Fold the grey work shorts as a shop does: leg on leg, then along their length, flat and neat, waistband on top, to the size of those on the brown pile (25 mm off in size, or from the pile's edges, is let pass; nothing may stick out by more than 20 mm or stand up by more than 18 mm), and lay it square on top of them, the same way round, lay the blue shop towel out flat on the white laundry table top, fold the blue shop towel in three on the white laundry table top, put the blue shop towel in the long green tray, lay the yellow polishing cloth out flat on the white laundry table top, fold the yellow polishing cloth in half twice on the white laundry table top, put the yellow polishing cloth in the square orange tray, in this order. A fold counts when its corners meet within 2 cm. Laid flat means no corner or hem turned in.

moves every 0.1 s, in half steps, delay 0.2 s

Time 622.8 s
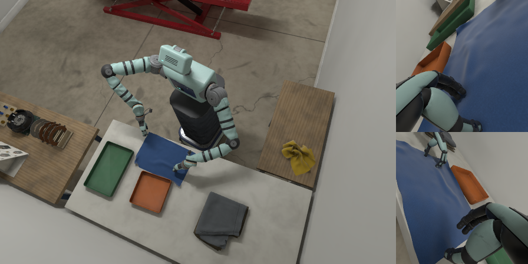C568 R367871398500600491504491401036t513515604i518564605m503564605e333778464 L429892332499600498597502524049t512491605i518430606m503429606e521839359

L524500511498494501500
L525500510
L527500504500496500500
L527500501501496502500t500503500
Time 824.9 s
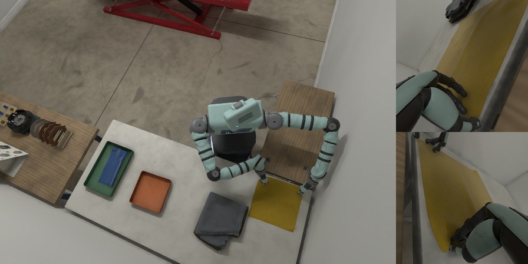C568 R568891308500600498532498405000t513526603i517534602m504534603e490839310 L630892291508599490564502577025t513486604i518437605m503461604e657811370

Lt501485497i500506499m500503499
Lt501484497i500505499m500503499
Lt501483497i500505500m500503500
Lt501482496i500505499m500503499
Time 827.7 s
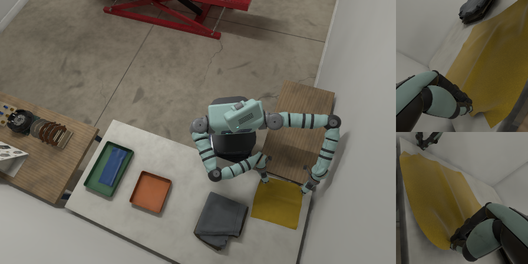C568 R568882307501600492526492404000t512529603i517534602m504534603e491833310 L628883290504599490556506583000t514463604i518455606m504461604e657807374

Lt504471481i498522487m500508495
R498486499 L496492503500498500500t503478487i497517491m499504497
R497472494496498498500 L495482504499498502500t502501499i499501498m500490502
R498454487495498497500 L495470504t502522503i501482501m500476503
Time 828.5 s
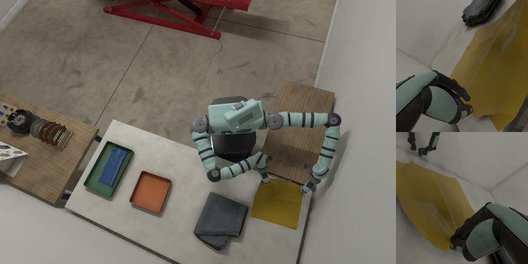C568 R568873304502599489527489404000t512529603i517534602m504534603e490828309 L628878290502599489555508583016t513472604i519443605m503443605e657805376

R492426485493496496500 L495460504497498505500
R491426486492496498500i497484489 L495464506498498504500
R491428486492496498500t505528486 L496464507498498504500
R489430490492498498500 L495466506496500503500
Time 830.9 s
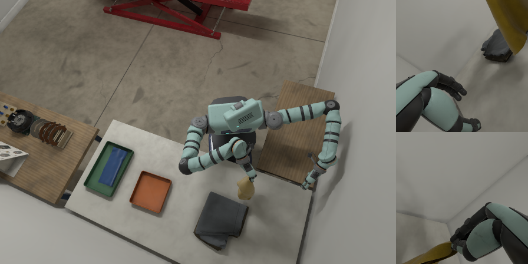C568 R537792296515593465537462415000t511530603i517534602m504534603e455788313 L619840296488597479555524580043t512489604i518433605m504433605e656797392

hold
hold
E498499
L496496503 E484497
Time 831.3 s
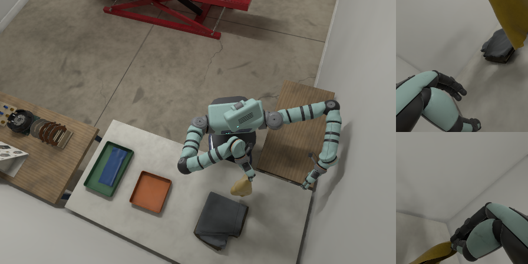C568 R536792296515593465537462415000t511530603i517534602m504534603e454788314 L619840296487597479556525579043t512489604i518433605m504433605e656797392

E459493
E436490
E431489
E448492
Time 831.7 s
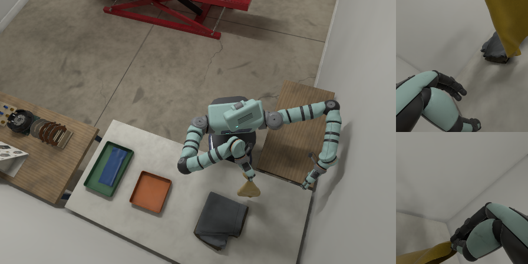C568 R536792296515593465537462415000t511530603i517534602m504534603e454788314 L618840296487597479556525579043t512489604i518433605m504433605e656797392

hold
hold
hold
hold
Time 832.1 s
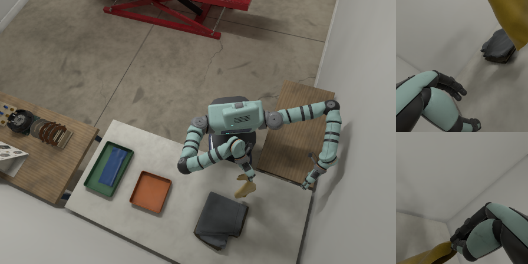C568 R536792296515593465537462415000t511530603i517533602m504534603e454788314 L619840296487597479556525579043t512489604i518433605m504433605e656797392

hold
hold
hold
hold
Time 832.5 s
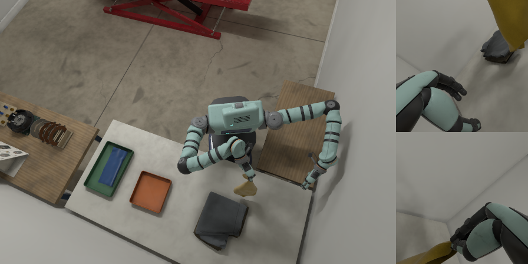C568 R536792296515593465537462415000t511530603i517533602m504534603e454788314 L619840296487597479556525579043t512489604i518433605m504433605e656797392

hold
hold
hold
hold
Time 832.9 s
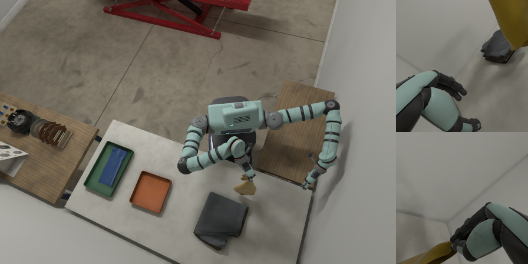C568 R536792296515593465537462415000t511530603i517533602m504534603e454788314 L619840296487597479556525579043t512489604i518433605m504433605e656797392

hold
hold
hold
hold
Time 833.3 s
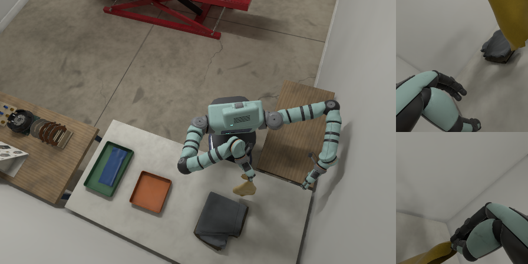C568 R536792296515593465537462415000t511530603i517533602m504534603e454788314 L619840296487597479556525579043t512489604i518433605m504433605e656797392

hold
hold
hold
hold
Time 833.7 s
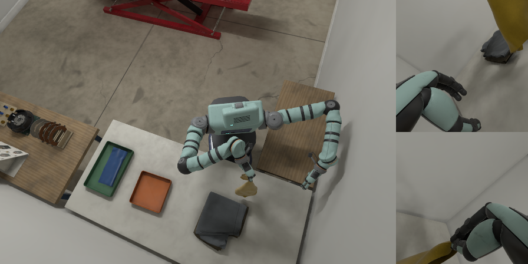C568 R536792296515593465537462415000t511530603i517533602m504534603e454788314 L619840296487597479556525579043t512489604i518433605m504433605e656797392

hold
hold
hold
hold
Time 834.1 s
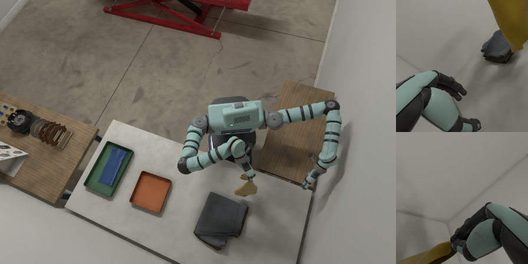C568 R536792296515593465537462415000t511530603i517533602m504534603e454788314 L619840296487597479556525579043t512489604i518433605m504433605e656797392

hold
hold
hold
hold
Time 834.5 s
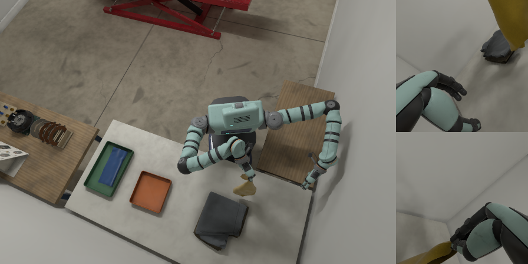C568 R536792296515593465537462415000t511530603i517533602m504534603e454788314 L619840296487597479556525579043t512489604i518433605m504433605e656797392

hold
hold
hold
hold
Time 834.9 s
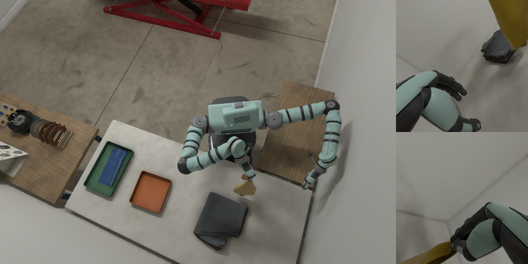C568 R536792296515593465537462415000t511530603i517533602m504534603e454788314 L619840296487597479556525579043t512489604i518433605m504433605e656797392

hold
hold
hold
hold
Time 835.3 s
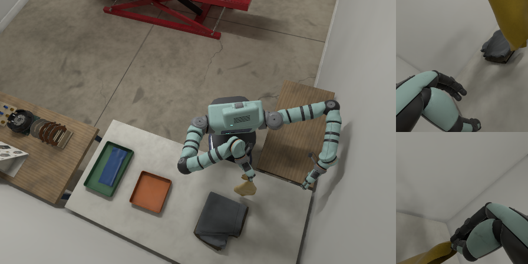C568 R536792296515593465537462415000t511530603i517533602m504534603e454788314 L619840296487597479556525579043t512489604i518433605m504433605e656797392

hold
hold
hold
hold
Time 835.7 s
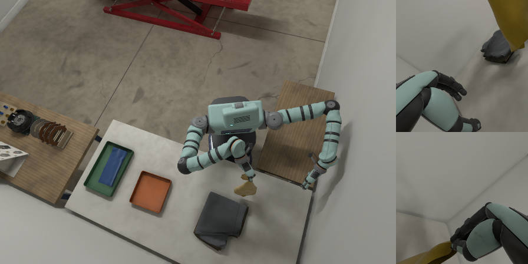C568 R536792296515593465537462415000t511530603i517534602m504534603e454788314 L619840296487597479556525579043t512489604i518433605m504433605e656797392

hold
hold
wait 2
B497498498
B491493492
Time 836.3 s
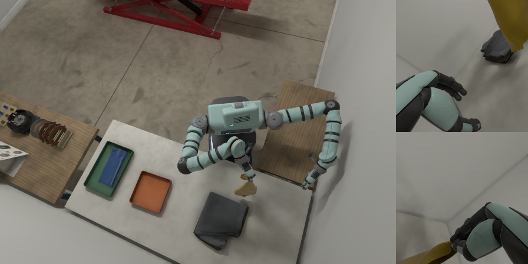C568 R536792296515593465537462415000t511530603i517534602m504534603e454788314 L619840296487597479556525579043t512489604i518433605m504433605e656797392

B483486486
B476480480
B468474474
B462469468
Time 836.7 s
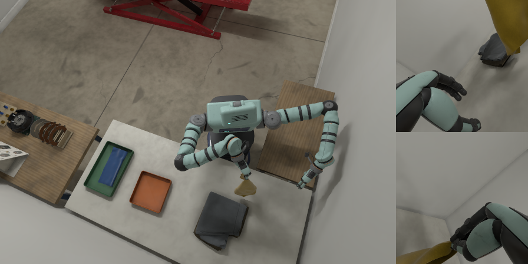C568 R529792300513593465535463414000t511530603i517534602m504534603e448788319 L611840298486597480558525578043t512489604i518433605m504433605e652797393

B457466464
B452463461
B449461458
B448460457
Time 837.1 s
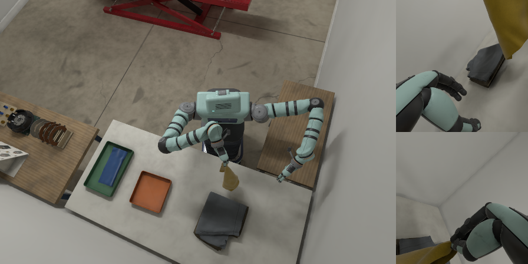C568 R502792318510593464526462411000t512530603i517534602m504534603e427788343 L584840308484597481566524571043t512489604i518433605m504433605e636797397

B448460457
B449461458
B452462460
B456465463
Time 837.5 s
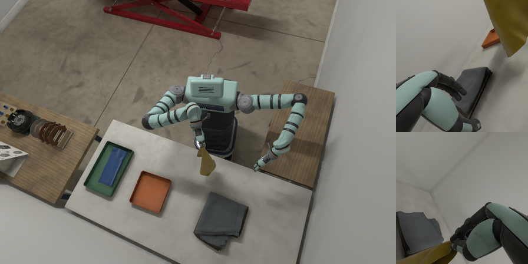C568 R472792345505593462514462408000t512530603i517534602m504534603e401788379 L552840324482597483575525562043t512489604i518433605m504433605e616797405

B461469468
B466474473
B474479478
B482485484
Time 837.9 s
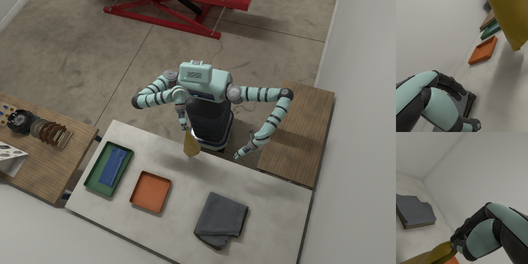C568 R450792370501593462504462408000t512530603i517534602m504534603e383788413 L527839340480597485581524553043t512489604i518433605m504433605e599797414

B489492491
hold
hold
hold
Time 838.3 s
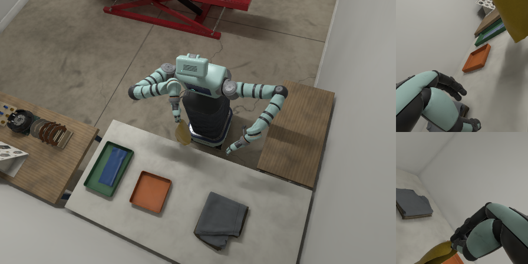C568 R442792380500593462500462407000t512530603i517534602m504534603e376788428 L518840347480597486583524550043t512489604i518433605m504433605e592798418

hold
hold
hold
hold
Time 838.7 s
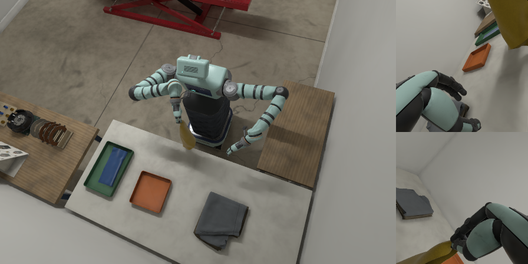C568 R443792379499593462500462407000t512530603i517534602m504534603e376788429 L519840346480597486583525550043t512489604i518433605m504433605e592797419

hold
hold
hold
hold
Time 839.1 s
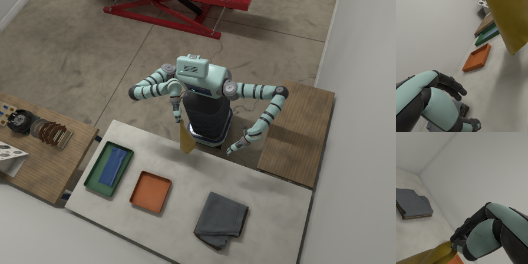C568 R443792379499593462500462407000t512530603i517534602m504534603e376788429 L519840346480597486583525550043t512489604i518433605m504433605e592797419

hold
hold
hold
hold
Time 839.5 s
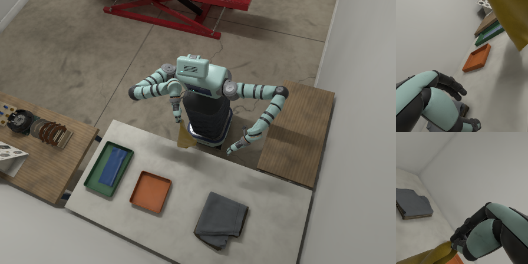C568 R443792379499593462500462407000t512530603i517534602m504534603e376788429 L519840346480597486583525550043t512489604i518433605m504433605e592797419

hold
hold
hold
hold
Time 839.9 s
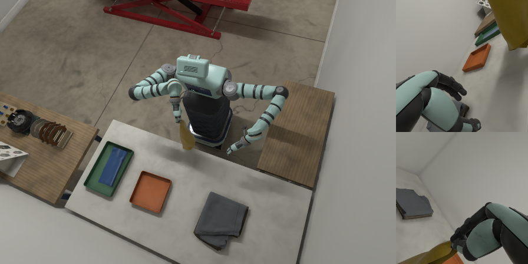C568 R443792379499593462500462407000t512530603i517534602m504534603e376788429 L519840346480597486583525550043t512489604i518433605m504433605e592797419

hold
hold
hold
hold
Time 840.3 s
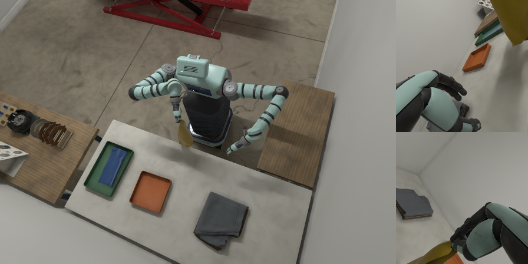C568 R443792379499593462500462407000t512530603i517534602m504534603e376788429 L519840346480597486583525550043t512489604i518433605m504433605e592797419

hold
hold
hold
hold
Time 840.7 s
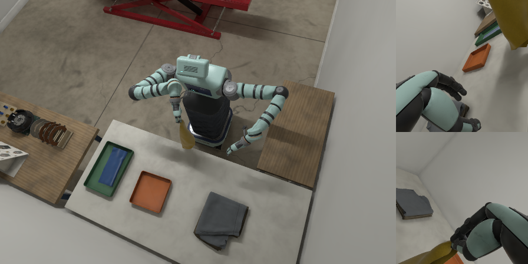C568 R443792379499593462500462407000t512530603i517534602m504534603e376788429 L519840346480597486583525550043t512489604i518433605m504433605e592797419

hold
hold
hold
hold
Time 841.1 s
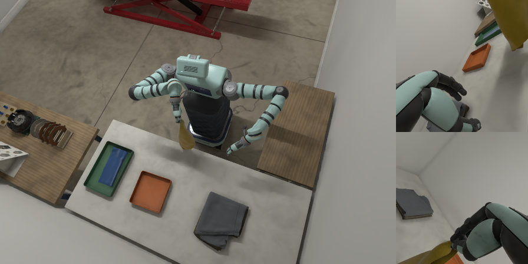C568 R443792379499593462500462407000t512530603i517534602m504534603e376788429 L519840346480597486583525550043t512489604i518433605m504433605e592797419

hold
hold
hold
hold
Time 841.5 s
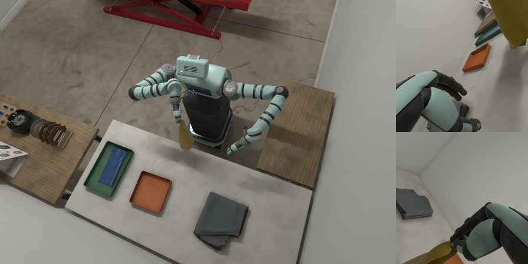C568 R443792379499593462500462407000t512530603i517534602m504534603e376788429 L519840346480597486583525550043t512489604i518433605m504433605e592797419

hold
hold
hold
hold
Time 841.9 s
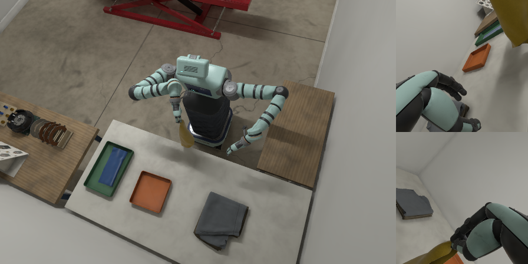C568 R443792379499593462500462407000t512530603i517534602m504534603e376788429 L519840346480597486583525550043t512489604i518433605m504433605e592797419

hold
hold
hold
hold
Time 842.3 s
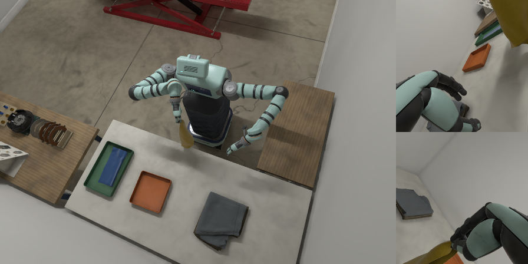C568 R443792379499593462500462407000t512530603i517534602m504534603e376788429 L519840346480597486583525550043t512489604i518433605m504433605e592797419

hold
hold
hold
hold
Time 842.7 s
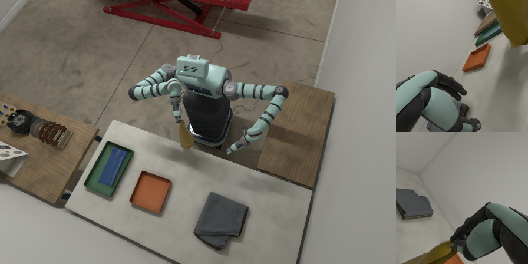C568 R443792379499593462500462407000t512530603i517534602m504534603e376788429 L519840346480597486583525550043t512489604i518433605m504433605e592797419

hold
hold
hold
hold
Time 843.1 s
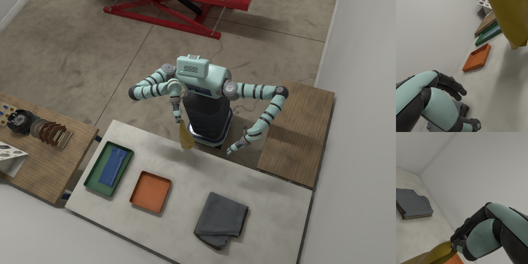C568 R443792379499593462500462407000t512530603i517534602m504534603e376788429 L519840346480597486583525550043t512489604i518433605m504433605e592797419

hold
hold
hold
hold
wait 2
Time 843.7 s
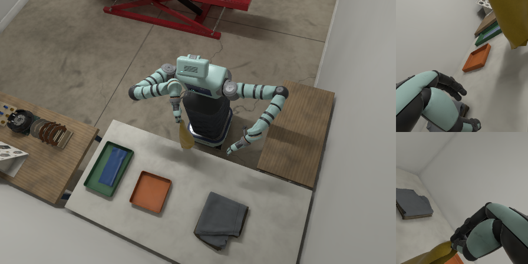C568 R443792379499593462500462407000t512530603i517534602m504534603e376788429 L519840346480597486583525550043t512489604i518433605m504433605e592797419

hold
hold
hold
hold
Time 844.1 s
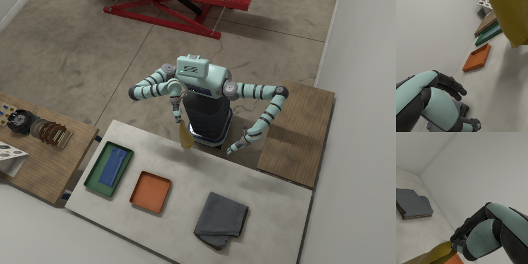C568 R443792379499593462500462407000t512530603i517534602m504534603e376788429 L519840346480597486583525550043t512489604i518433605m504433605e592797419

hold
hold
hold
hold
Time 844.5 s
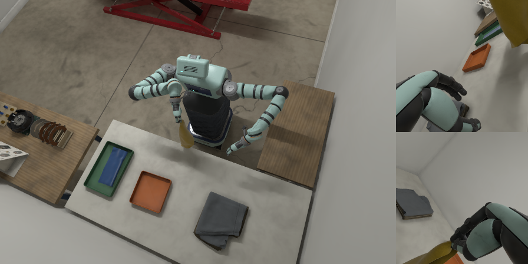C568 R443792379499593462500462407000t512530603i517534602m504534603e376788429 L519840346480597486583525550043t512489604i518433605m504433605e592797419

hold
hold
hold
hold
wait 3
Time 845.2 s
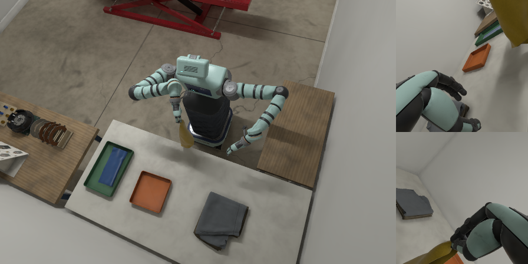C568 R443792379499593462500462407000t512530603i517534602m504534603e376788429 L519840346480597486583525550043t512489604i518433605m504433605e592797419

hold
hold
hold
hold
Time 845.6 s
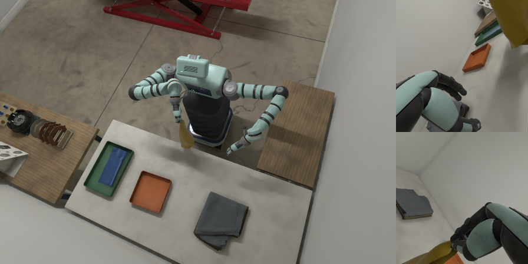C568 R443792379499593462500462407000t512530603i517534602m504534603e376788429 L519840346480597486583525550043t512489604i518433605m504433605e592797419

hold
hold
hold
hold
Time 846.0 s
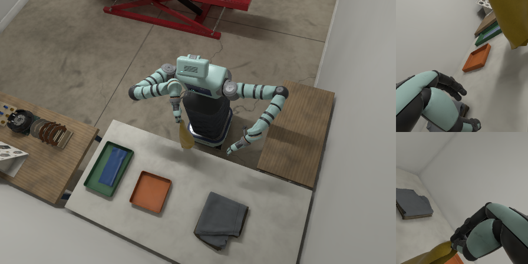C568 R443792379499593462500462407000t512530603i517534602m504534603e376788429 L519840346480597486583525550043t512489604i518433605m504433605e592797419

hold
R516498483
R538500463
R549500452
R552500447498502501500
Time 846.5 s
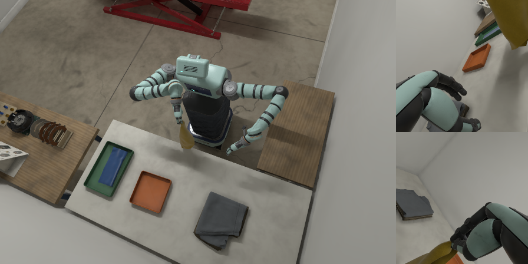C568 R446792376499593463500463407000t512530603i517534602m504534603e378788427 L519840346480597486583525550043t512489604i518433605m504433605e592797419

R544500449
R534500456498502499500
R522500465498502499500i497483489
R508504475
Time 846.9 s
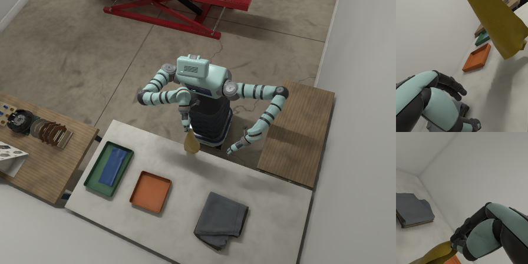C568 R456793364498593463499463407000t512530603i517535602m504534603e390789420 L519840346480597486583525550043t512489604i518433605m504433605e592797419

R492514484
R477526490e485532491
R464540497500500500500
R457554503
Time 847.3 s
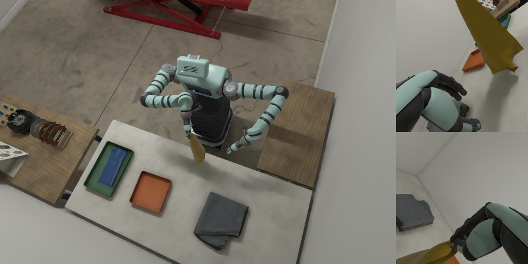C568 R457795358498593462498462407000t512530603i517534603m504534603e394792418 L519840346480597486583525550043t512489604i518433605m504433605e592797419

R453556510502500499500
R452552515
R455546518502500499500
R456544520502498499500
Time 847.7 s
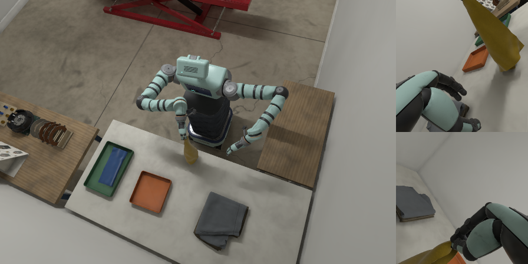C568 R447808359499593463498463407000t512530603i517534603m504534603e384801418 L519840346480597486583525550043t512489604i518433605m504433605e592798419

R456544522502496501500
R458542521502496501500
R458538519502496499500
R457536518
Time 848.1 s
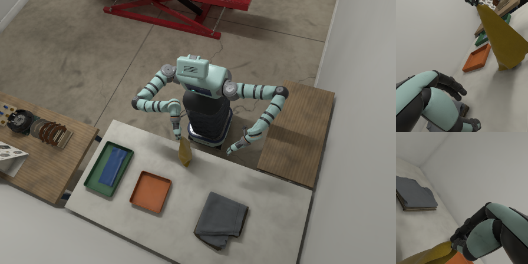C568 R438818363499593464501464407000t512530603i517534603m504534603e373809423 L519840346480597486583525550043t512489604i518433605m504433605e592798419

R453538519502498499500e460544529
R451538519502496501500
R451538519502496501500
R453536519502496499500
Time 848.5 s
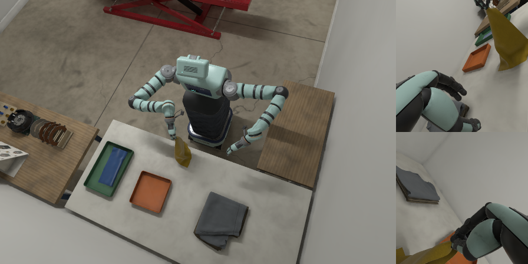C568 R428827367501593464503464407000t511530603i517534603m504534603e363818429 L519840346480597486583525550043t512489604i518433605m504433605e592798419

R453538517502496499500
R450538515502494501500
R449538520502494501500
R450538521502496499500
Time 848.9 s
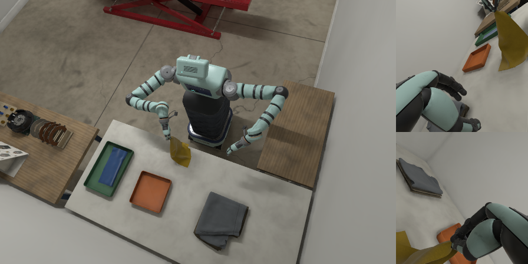C568 R417837370502594466506466406000t511531602i517534603m504534603e355826439 L519840346480597486583525550043t512489604i518433605m504433605e592798419

R452538521502496499500
R452538521502494501500
R452536521502494499500
R451534519502494499500
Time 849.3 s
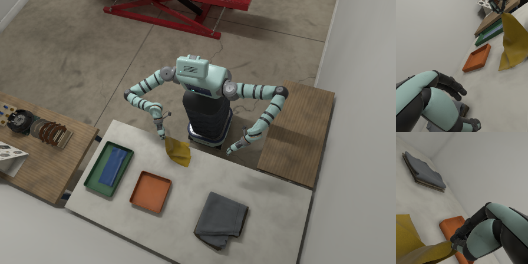C568 R407846374503594467510467406000t511531602i517534602m504534603e347832452 L519840346480597486583525550043t512489604i518433605m504433605e592798419

R451534519502494501500
R451534519502496501500
R449534520504496499500
R447532520502494499500
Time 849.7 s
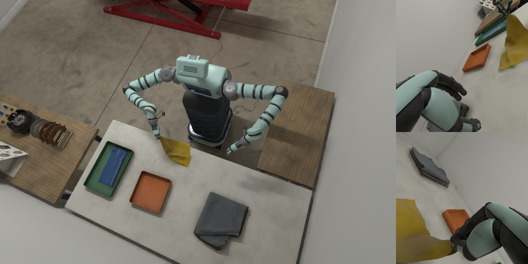C568 R396854379504595469515468406000t511531602i517534602m504534603e343835465 L519840346480597486583525550043t512489604i518433605m504433605e592798419

R449530520502494501500
R451530517502496501500
R451528517502496501500
R451526517502494501500
